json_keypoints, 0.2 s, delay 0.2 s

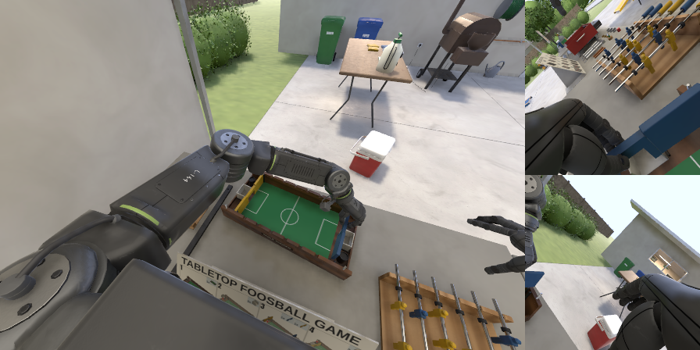R 429 -368 294, 38 14 -91, 86 30 41, 81, tips 13 -10 103, 18 89 104, 3 89 105, -11 90 102, -24 88 86. L 477 -137 133, -2 -1 -100, 10 100 -2, 5, tips 14 -28 105, 20 -45 106, 6 -46 105, -8 -36 47, -18 -35 43. Base. Camera 127 26 679, 62 24 -75, 36 -93 0
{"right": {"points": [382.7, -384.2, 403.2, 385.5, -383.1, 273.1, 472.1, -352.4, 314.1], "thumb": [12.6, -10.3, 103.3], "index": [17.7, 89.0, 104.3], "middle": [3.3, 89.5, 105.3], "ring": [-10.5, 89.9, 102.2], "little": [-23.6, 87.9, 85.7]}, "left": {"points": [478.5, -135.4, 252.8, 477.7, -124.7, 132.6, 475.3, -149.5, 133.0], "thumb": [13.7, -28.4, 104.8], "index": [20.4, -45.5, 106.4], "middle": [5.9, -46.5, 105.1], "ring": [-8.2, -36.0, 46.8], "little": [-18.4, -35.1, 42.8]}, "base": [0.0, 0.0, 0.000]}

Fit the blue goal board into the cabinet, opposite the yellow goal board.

{"right": {"points": [382.5, -383.7, 403.3, 385.4, -382.8, 273.3, 472.0, -352.1, 314.3]}, "left": {"points": [477.0, -134.1, 246.6, 473.6, -128.1, 126.4, 472.4, -148.0, 127.0], "thumb": [17.8, -47.5, 97.8], "index": [17.6, -34.0, 102.4], "middle": [5.1, -39.5, 101.6], "ring": [-8.2, -36.2, 46.6], "little": [-18.1, -35.1, 42.8]}, "base": [0.2, 0.1, 0.000]}
